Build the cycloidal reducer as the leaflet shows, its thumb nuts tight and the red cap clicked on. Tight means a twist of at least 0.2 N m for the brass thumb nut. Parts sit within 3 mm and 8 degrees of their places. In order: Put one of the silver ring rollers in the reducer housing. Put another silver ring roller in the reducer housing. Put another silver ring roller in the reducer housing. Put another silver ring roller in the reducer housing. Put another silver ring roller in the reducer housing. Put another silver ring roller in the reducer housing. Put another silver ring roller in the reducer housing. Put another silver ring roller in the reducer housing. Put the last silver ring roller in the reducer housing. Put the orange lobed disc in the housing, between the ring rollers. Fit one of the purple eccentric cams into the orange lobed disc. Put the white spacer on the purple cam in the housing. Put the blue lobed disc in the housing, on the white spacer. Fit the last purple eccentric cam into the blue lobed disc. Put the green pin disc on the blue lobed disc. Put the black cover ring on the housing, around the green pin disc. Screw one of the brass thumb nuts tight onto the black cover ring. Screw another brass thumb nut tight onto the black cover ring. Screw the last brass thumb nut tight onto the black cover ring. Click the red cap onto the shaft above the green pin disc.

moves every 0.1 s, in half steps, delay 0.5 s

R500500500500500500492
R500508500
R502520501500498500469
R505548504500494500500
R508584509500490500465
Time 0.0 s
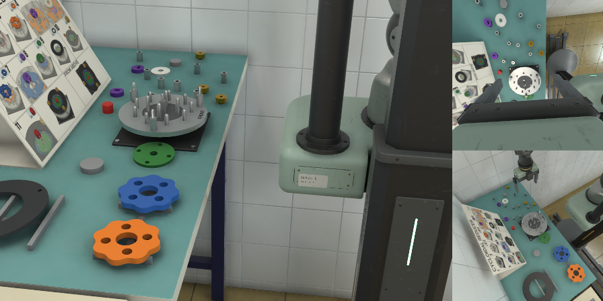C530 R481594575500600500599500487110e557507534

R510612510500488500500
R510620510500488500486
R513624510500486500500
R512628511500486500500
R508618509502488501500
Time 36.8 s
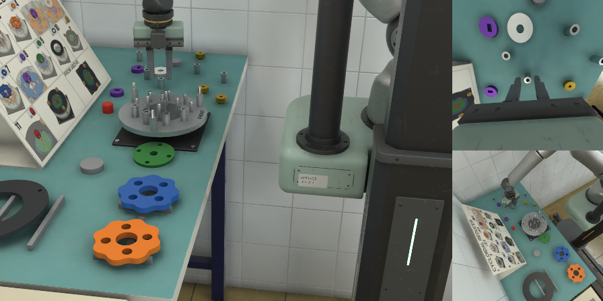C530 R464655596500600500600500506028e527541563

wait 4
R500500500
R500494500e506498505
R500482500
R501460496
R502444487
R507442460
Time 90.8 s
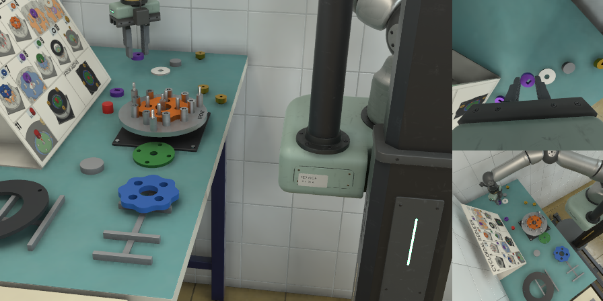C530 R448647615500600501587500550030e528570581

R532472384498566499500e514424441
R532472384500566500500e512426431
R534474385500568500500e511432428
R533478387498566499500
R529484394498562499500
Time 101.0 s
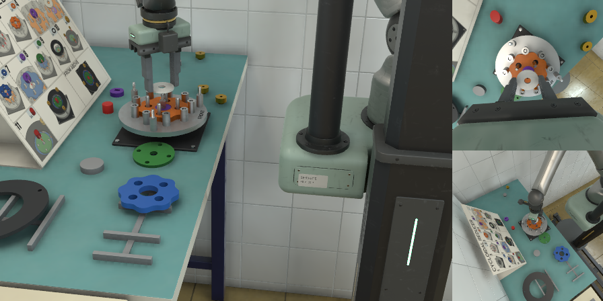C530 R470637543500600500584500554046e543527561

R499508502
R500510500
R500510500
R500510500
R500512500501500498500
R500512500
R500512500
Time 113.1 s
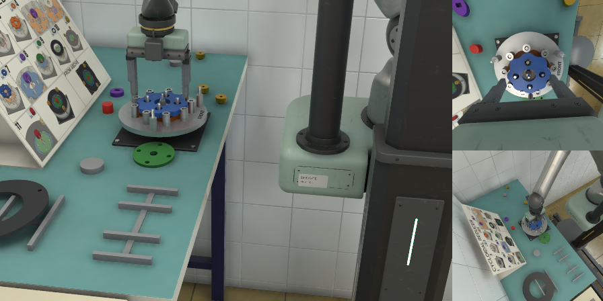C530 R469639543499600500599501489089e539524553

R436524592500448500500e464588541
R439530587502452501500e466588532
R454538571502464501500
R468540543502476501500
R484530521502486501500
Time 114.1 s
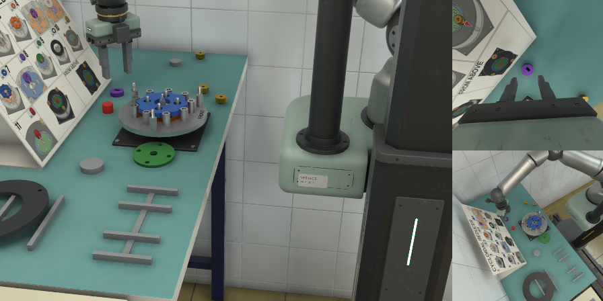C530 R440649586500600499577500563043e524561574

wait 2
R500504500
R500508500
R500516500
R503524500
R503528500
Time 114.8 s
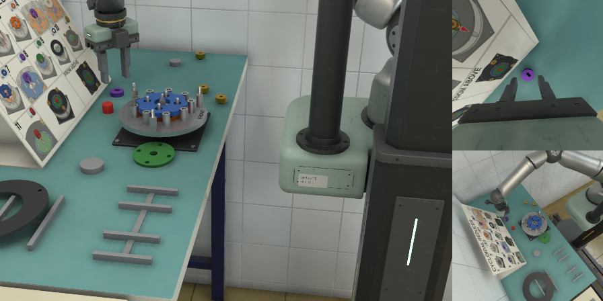C530 R439651586500600500576500565043e524562574

R500526500
R498518499
R500510500500500500460
R500504500500500500460
R499502502500500500464
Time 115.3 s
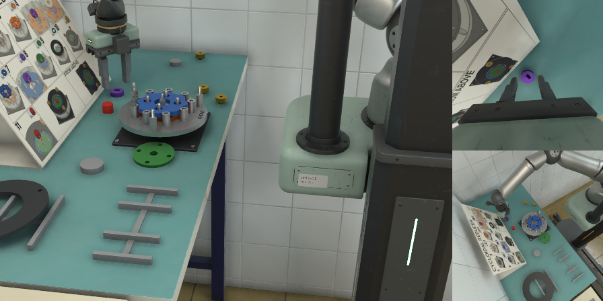C530 R439655586500600500576500565043e523564574

hold
hold
hold
hold
hold
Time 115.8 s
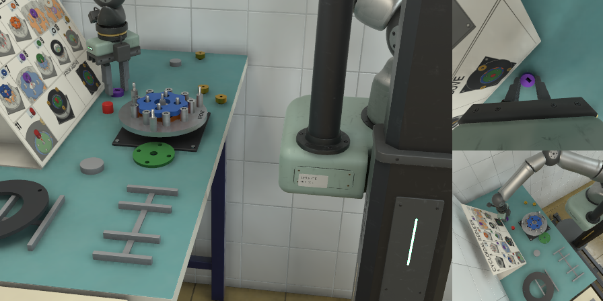C530 R439659586500600500576500565030e522566574

R500500500
R500492500
R503480500
R507460498
R515444494
R544442481e547440508
R576448462e568422509
R590454443500498500500e576412499
R589460425498498499500
R577462411498498499500
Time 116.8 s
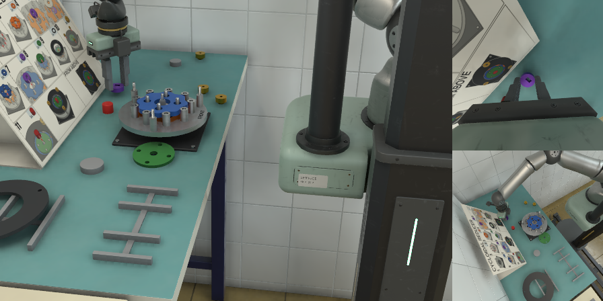C530 R440654586500600500576500565030e524563574

R563462400498498499500
R544464388498498499500
R528474386498498499500e507456458
R514496408498498499500e492480471
R504516438e482498484
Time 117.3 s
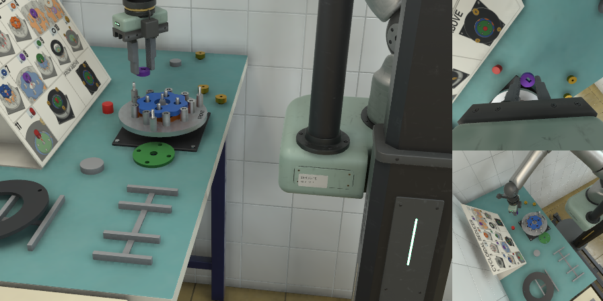C530 R459640574499600501575500566030e540542574

R500520470
R498516489
R498508499
hold
R500500500
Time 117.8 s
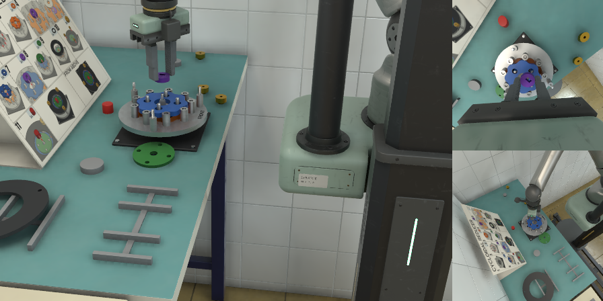C530 R470633547500600500574500567030e545527563

hold
hold
R500502500500498500500
R500504500500496500500
R500508500
R500510500
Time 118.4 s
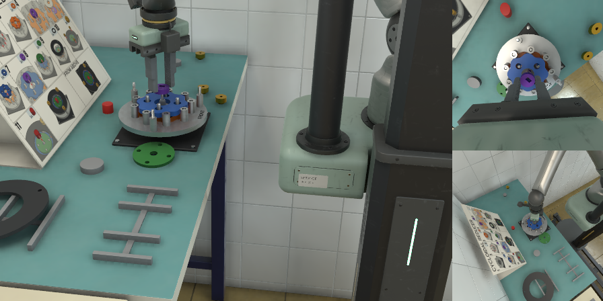C530 R470637543500600500574500567030e543528562

R500510500
R502510501
R502512501
R500512500
R500512500
R500510500
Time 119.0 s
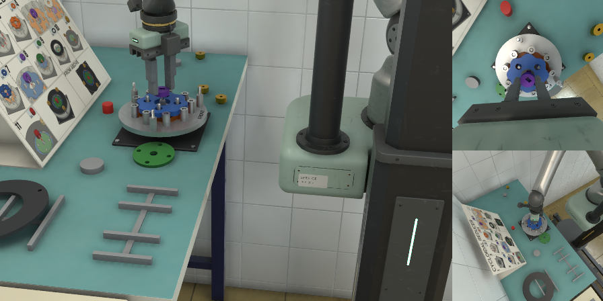C530 R470638543500600500573500569030e542529563

R500506500
R500506500
R500508500
R500510500
hold
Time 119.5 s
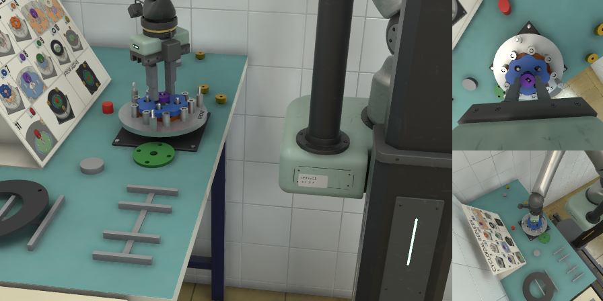C530 R470642543500600500573500569030e541530563

R500504500
hold
hold
R500500500500500500510
R500500500500500500508
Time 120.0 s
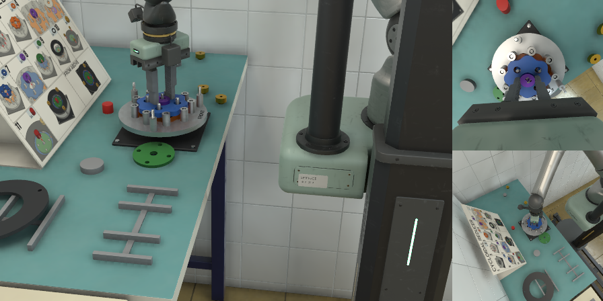C530 R470644543500600500573500569030e540531563

hold
R500494500
R500488500500500500507
R499474494500502500500
R498462486501508498527
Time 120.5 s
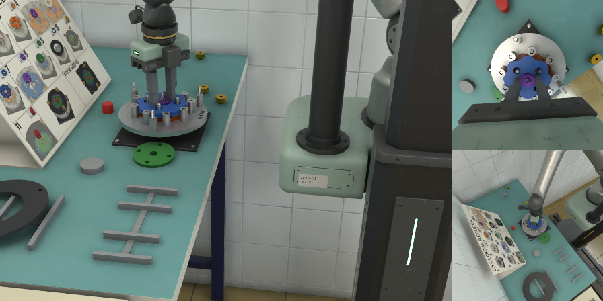C530 R470644543500600500573500569041e540531563

R497468460503520500500
R493486427507536500519e476476449
R491506406509548502500
R493518397509552502500
R495526411507546500500
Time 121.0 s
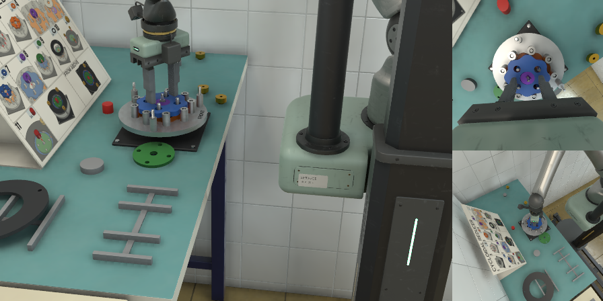C530 R470641542500600500573500568045e541530562

R497536435504534501500
R496542465503520502500
R500546487502508501500
R500538500
R500522503e490516510
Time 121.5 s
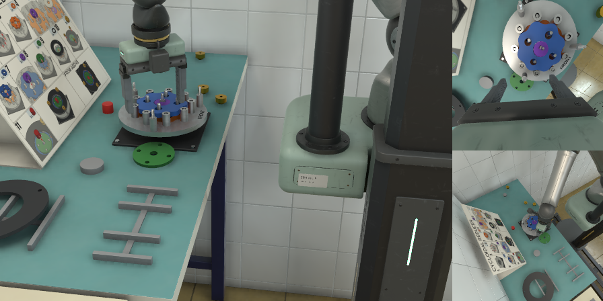C530 R469639523500600506592497539091e533524547

R500508503e496508509
Re499502502
R500502500
hold
hold
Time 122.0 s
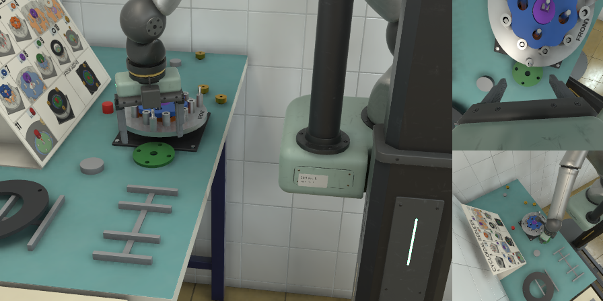C530 R468650514501600509598497522091e524528540

R500502500
R500508500
R499518502
R499524502
R500528503
R500526503
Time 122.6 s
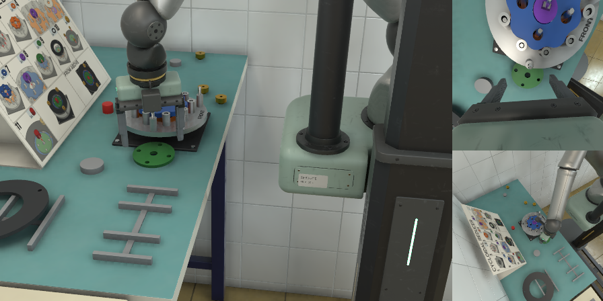C530 R468651514501600509597497522091e523529541

R502520501
R499510502500500500460
R500504500500500500460
R500502500500500500460
R502500501500500500490
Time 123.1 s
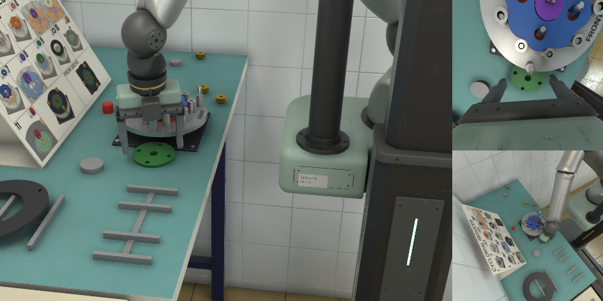C530 R468656514501600509597497522091e521531541

R500500500500500500490
R500500500500500500490
hold
hold
hold
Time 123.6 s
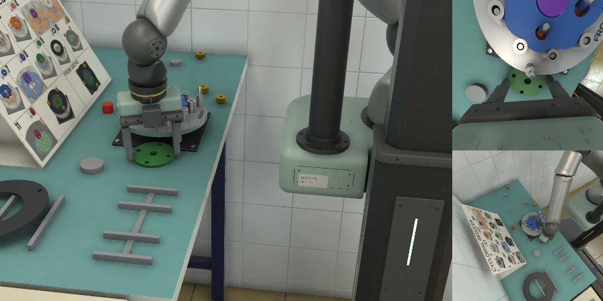C530 R468659514501600509597497522078e519533541

R499498494
R498494489
R498488483
R497484478
R497486480
R498490486
R499490494
R500484497
R500462497
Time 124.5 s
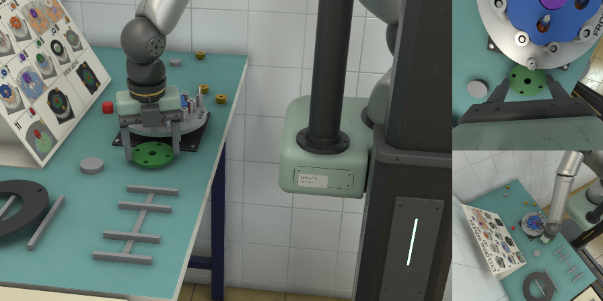C530 R468657512501600509597497522078e519532539

R499440494e532474504
R499424494e539468504
R500420500
R501432516498498499500
R503452540496494499500
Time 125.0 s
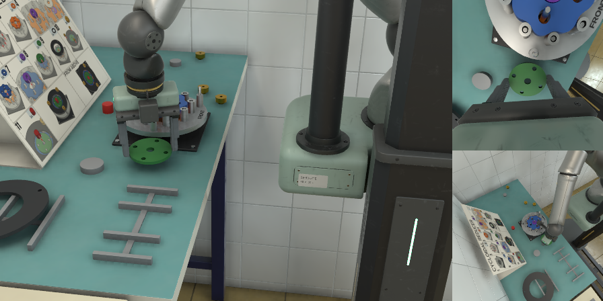C530 R467653509501600509597497522078e520530538

R505474576494490501500
R509488604493486500500
R509498617493484500500e543510570
R509506614493486500500
R508522586494490501500
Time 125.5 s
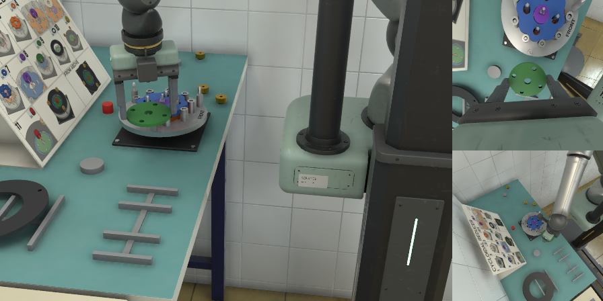C530 R467634511501600508597497524078e531522538

R505532554497492500500
R501528526
R501518508500500500500
R500508500
hold
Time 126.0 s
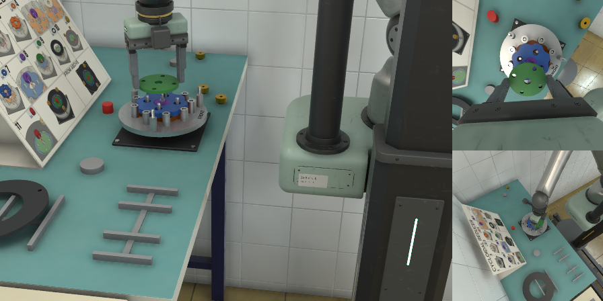C530 R470632539500600501593499536078e542522553

hold
hold
R501502498
R501506498500498500500
R500508500
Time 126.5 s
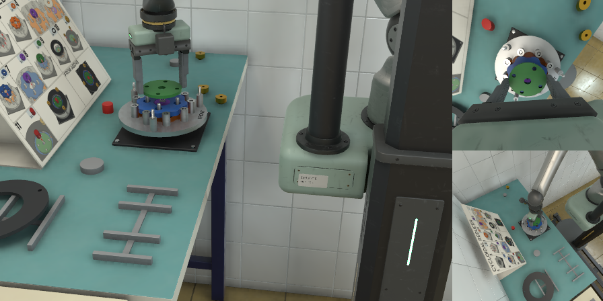C530 R470638544500600500592500538078e542526558

R500510500
R500510500
R500510500
R502512501
R502512501
R500510500
R500510500
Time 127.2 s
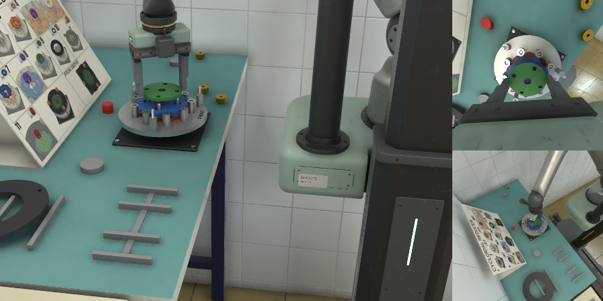C530 R470639544500600500592500539078e541527559

R500510500
hold
hold
R500500500500500500510
hold
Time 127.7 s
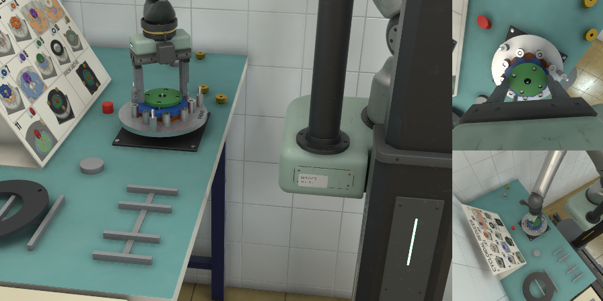C530 R470642544500600500592500539078e540528559

hold
R500494500
R500486500
R496470492500496500500
R489456482500488500492e511490496
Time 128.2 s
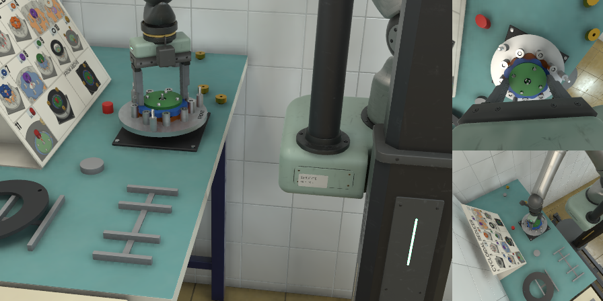C530 R470644544500600500592500539089e539528559

R475462456500474497500
R458482426498454496487
R443498402498442496500
R439504394500436497493
R439506392498434496500e421552475
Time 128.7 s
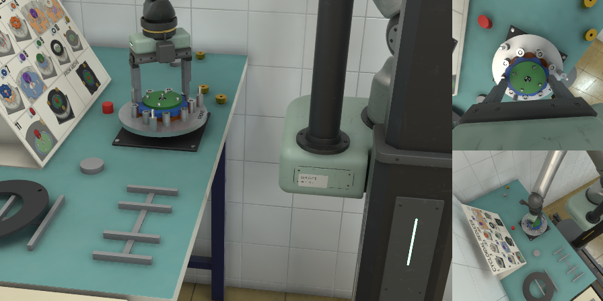C530 R470640543500600500592500540088e540527558

R439508392497436498494e420560473
R438508393495436496500
R439508392495434496493
R439508392494434498500
R439508392494436498500
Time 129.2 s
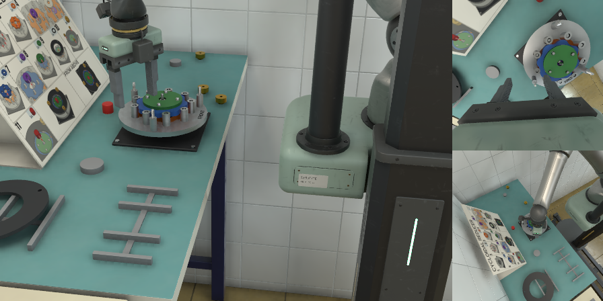C530 R458636522503600500566498575067e529532554

R438508393496436499500e435570421
R437508390494434498500e440574410
R438508393494436498500e450574397
R438508393493436500500
R448514406493444500500
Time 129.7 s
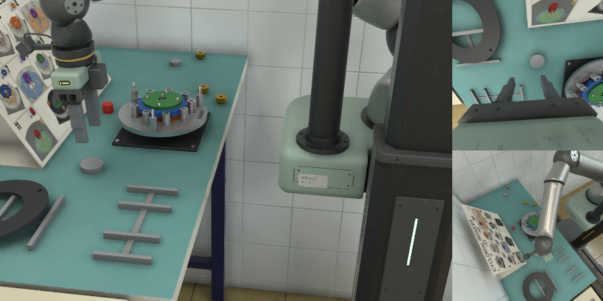C530 R441638492507600499509501600054e507549542

R459522424496456499500
R476536455497472500500e492558431
R492548481499488502500
R500540500
R503524500
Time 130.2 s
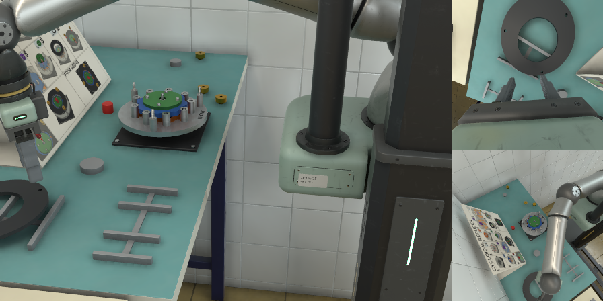C530 R425640462511599498450507586054e492569514

R500512500
R499504502500500500500
hold
R500500500
hold
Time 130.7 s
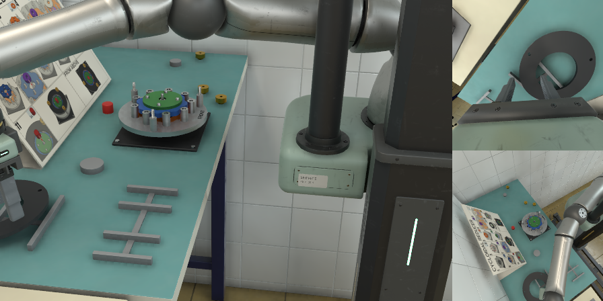C530 R420649451512599499431510572054e490582498

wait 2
R502504501
R502510501
R502516501
R503520500
R503518500
R501512498499500502460
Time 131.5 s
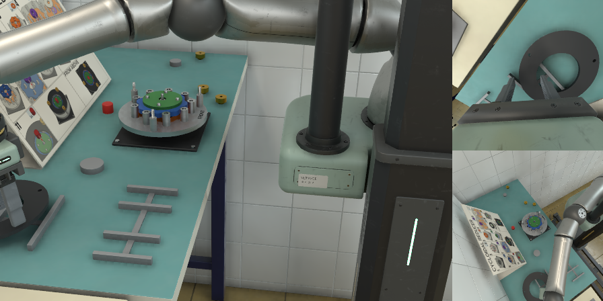C530 R420651451512599499431509572054e490583499

R501506498500500500460
R500500500500500500460
R500500500500500500490
R500500500500500500490
R500500500500500500490
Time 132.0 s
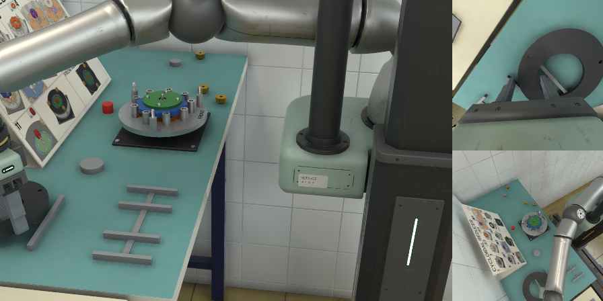C530 R420655451512599499431509572054e489584500

hold
hold
hold
R500492500
R499480502
R500460503
